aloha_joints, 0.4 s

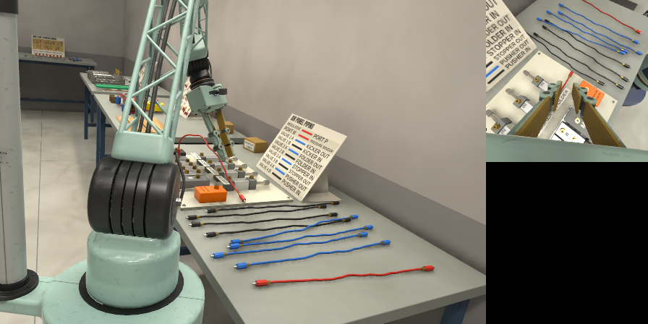R joints -2 34 101 -29 65 145, 709 -123 166, -25 -45 -86, -83 56 -6, 29. Torso joints 19. Base. Camera -617 -176 534, 96 -1 -29, 3 -99 13
[-0.037, 0.593, 1.770, -0.506, 1.127, 2.523, 0.17, 0.019, 0.000, 0.000, 0.000]

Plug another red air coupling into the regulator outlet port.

[0.117, 0.619, 1.811, -0.398, 1.089, 2.596, 0.17, 0.019, 0.000, 0.000, 0.000]
